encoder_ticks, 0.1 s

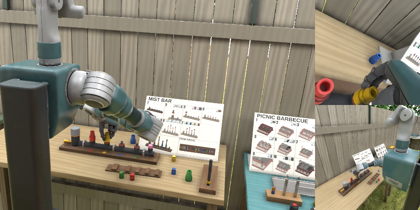R joints 48 23 -73 103 14 -97 89, 526 -15 89, 1 -1 -100, 93 -38 2, 23, tips 14 26 124, 23 65 125, 6 64 124, -10 43 56, -22 42 51. Torso joints 820. Base. Camera -869 -568 745, 93 20 -30, 22 -97 5
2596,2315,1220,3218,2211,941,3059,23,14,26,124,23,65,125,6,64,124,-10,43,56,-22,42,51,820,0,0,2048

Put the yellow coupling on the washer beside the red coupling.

2587,2273,1238,3182,2193,867,3126,9,17,47,117,22,56,122,5,52,119,-11,43,56,-21,41,52,820,0,0,2048
